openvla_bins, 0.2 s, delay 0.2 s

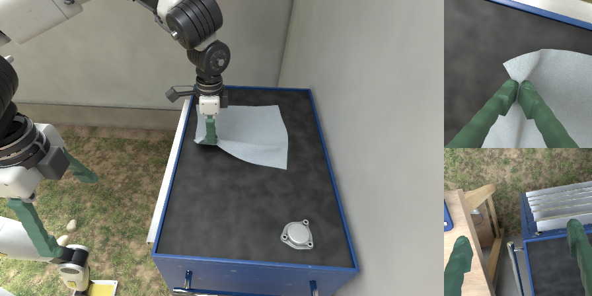R -262 108 446, 0 67 74, 7 -74 67, 124. L -31 -28 739, -1 71 71, -2 -71 71, 2. Camera 599, 0 -67 -74

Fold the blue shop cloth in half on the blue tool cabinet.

128 128 128 128 128 128 255 127 96 142 121 128 128 3
